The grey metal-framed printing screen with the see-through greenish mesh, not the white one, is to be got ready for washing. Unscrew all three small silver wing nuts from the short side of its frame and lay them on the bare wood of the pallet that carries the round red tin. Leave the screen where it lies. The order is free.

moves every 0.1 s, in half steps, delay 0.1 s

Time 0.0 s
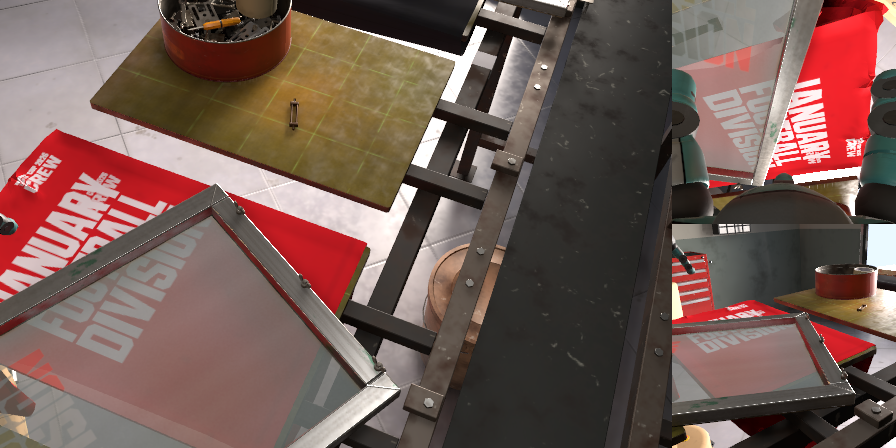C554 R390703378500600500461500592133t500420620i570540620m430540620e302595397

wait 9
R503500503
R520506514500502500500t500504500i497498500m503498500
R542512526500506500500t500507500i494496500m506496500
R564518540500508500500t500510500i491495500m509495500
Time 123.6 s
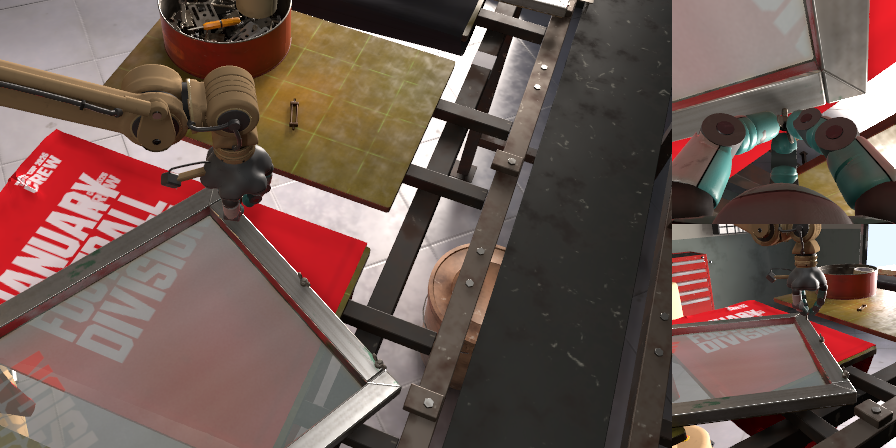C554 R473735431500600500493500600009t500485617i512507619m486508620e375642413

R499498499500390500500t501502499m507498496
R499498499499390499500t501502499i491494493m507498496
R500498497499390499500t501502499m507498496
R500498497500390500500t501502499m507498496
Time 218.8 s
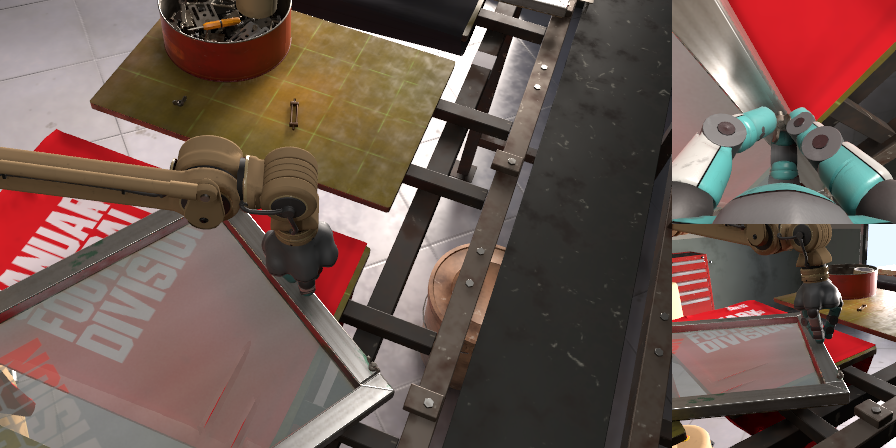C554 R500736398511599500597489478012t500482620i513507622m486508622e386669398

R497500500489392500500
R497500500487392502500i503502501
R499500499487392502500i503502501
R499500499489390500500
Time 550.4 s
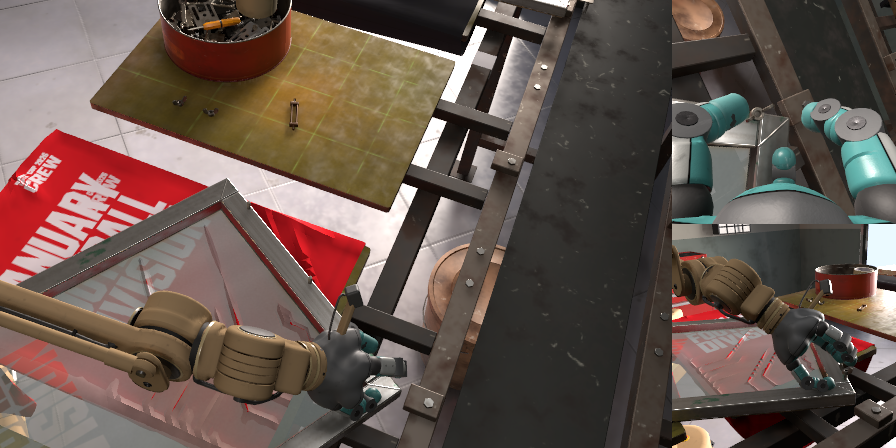C554 R525732359576562521531493405049t500459620i524514620m469518619e379685376

R492502503502524510500
R494508503502516507500
R497514500
hold
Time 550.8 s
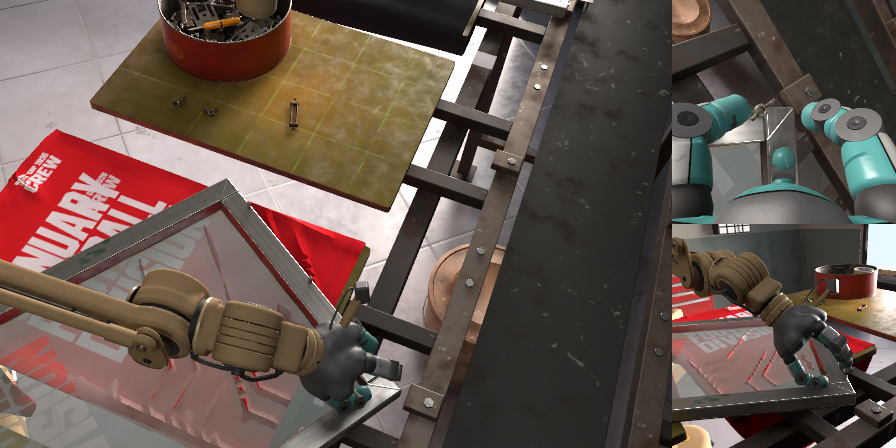C554 R523733359575566511518496402048t500460620i524514620m470517618e379681378

R501508501
Rm497502501
hold
Rt500509500
Rt500511503
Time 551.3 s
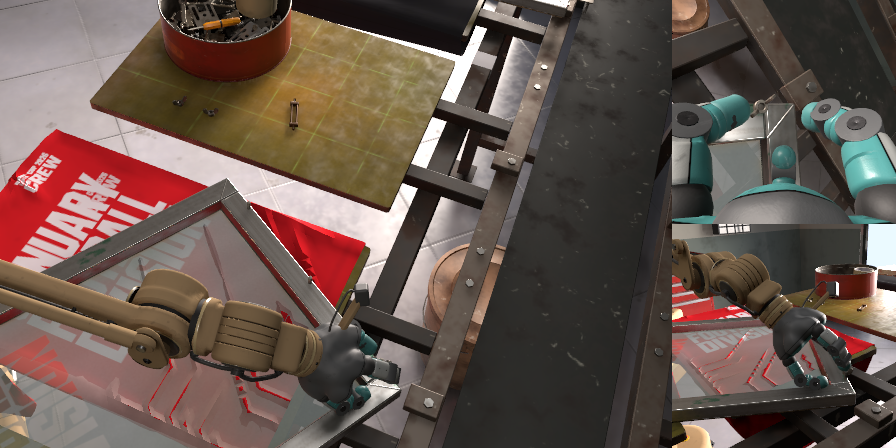C554 R523734359574566510518495402046t500460620i524514620m472516617e379682378

Rt500511503
Rt500511502
Rt500511501
R503504500t500511500
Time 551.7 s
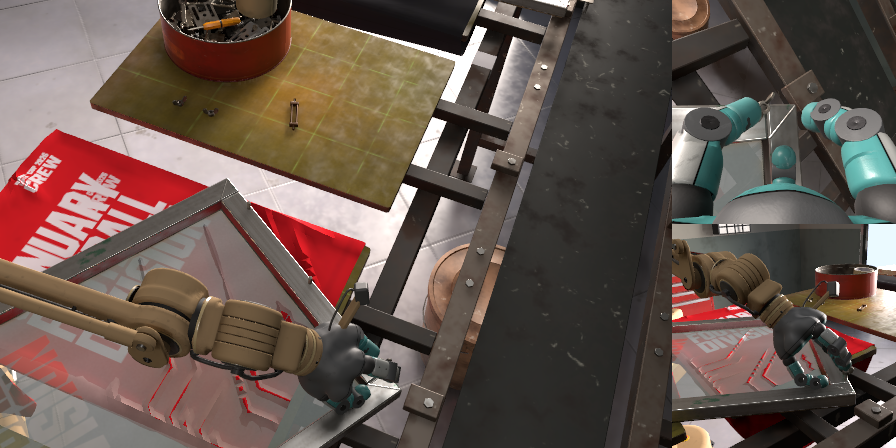C554 R523734359574566510518495402038t500471623i524514620m472516617e379682379

Rt500511499
Rt500511497
Rt500518492
Rt500525485
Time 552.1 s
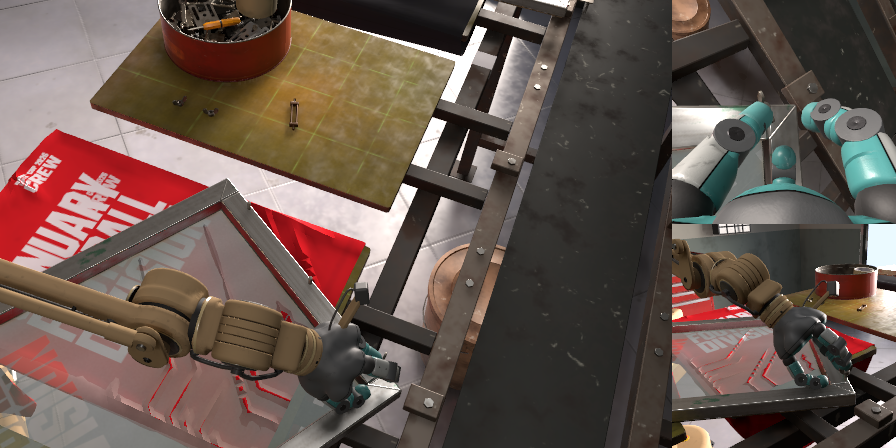C554 R523734359574566511518495402033t500480624i524514620m472516617e379681379

Rt500522486
Rt500507494
Rt500495501
R503504500t500488507
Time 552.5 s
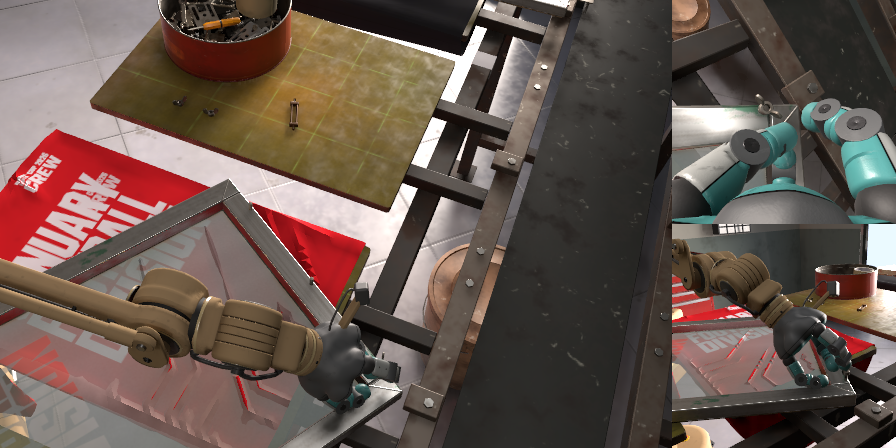C554 R523734359574566510518495402018t500500612i524514620m473516617e379682379

R503492500t500489507
R503482500t500492505
R501482499t500495503
hold
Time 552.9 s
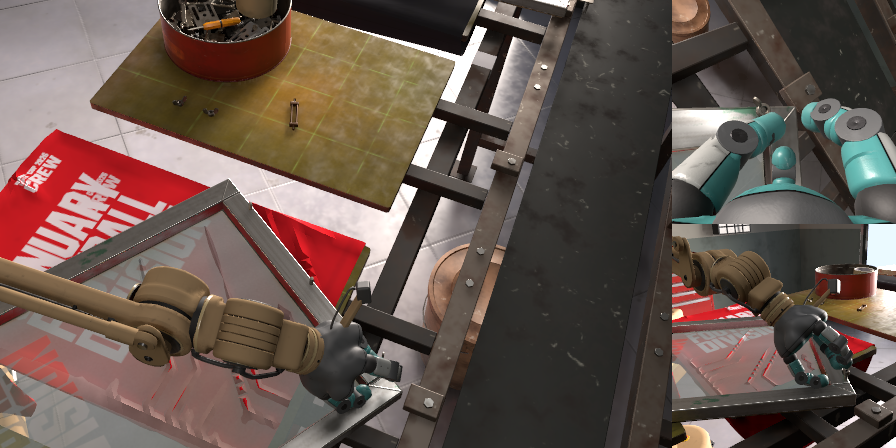C554 R524732359574566511518496402029t500488619i524514620m470517618e378681378

hold
hold
Rt500489501
hold
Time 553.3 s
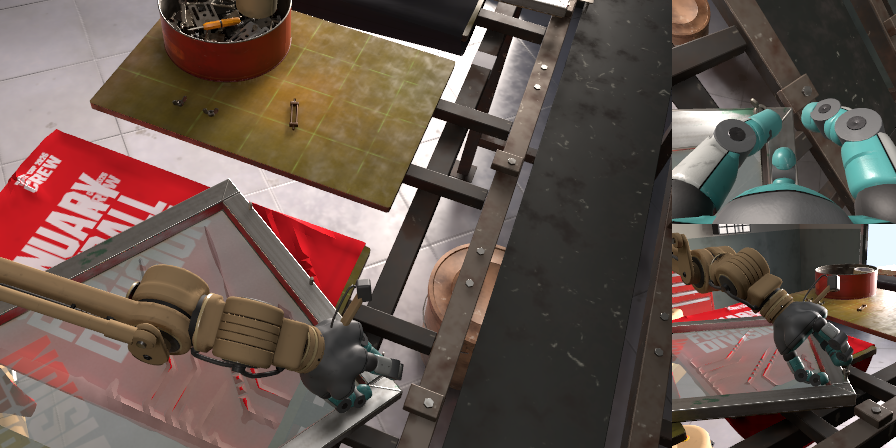C554 R524731359575566511518496402030t500486620i524514620m469518618e378681378

Rt500489501
Rt500489499
Rt500489498
Rt500487499
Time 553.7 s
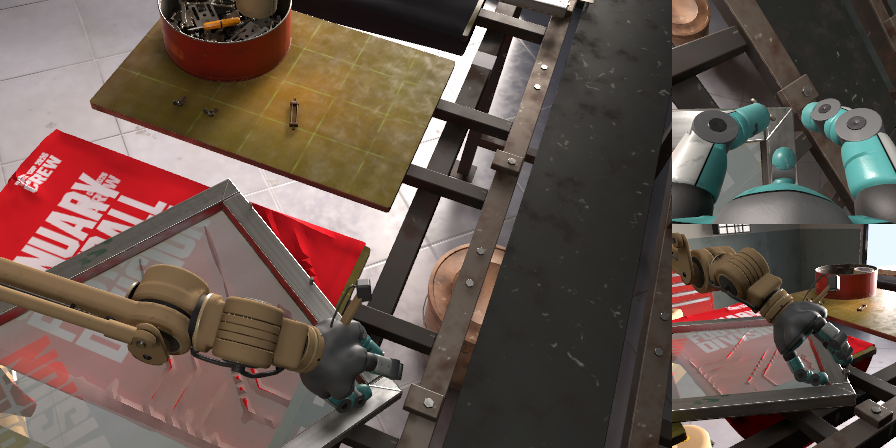C554 R524731359575566511518496402039t500473620i524514620m469518618e378681378

Rt500489500
hold
Rt500496500
hold
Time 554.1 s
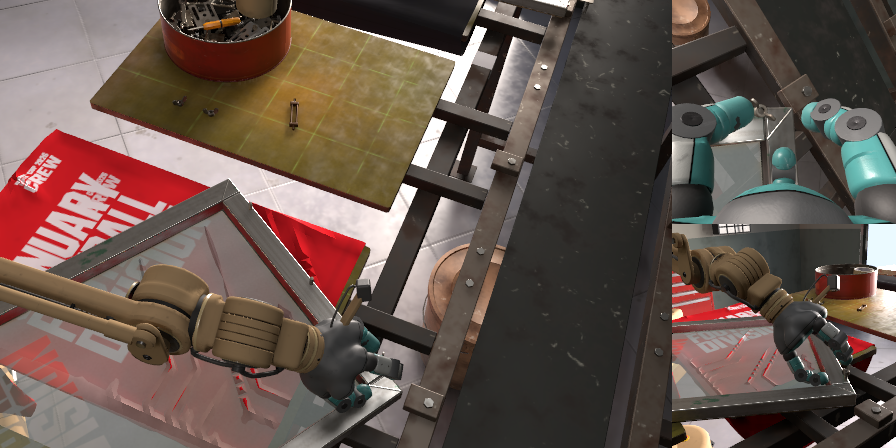C554 R524731359575566511518496402047t500461620i524514620m469518618e378681378

hold
hold
R508498497498510493500
R520498494500520486500
R525500494498524484500
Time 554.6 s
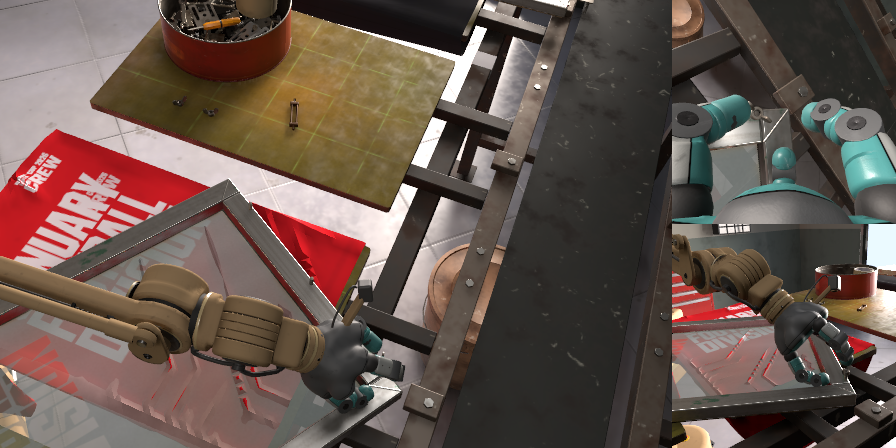C554 R525731358577563507513495401048t500460620i524514620m469518618e378681379

R524504492498522484500
R515510495497514489500
R504514499
R500514500
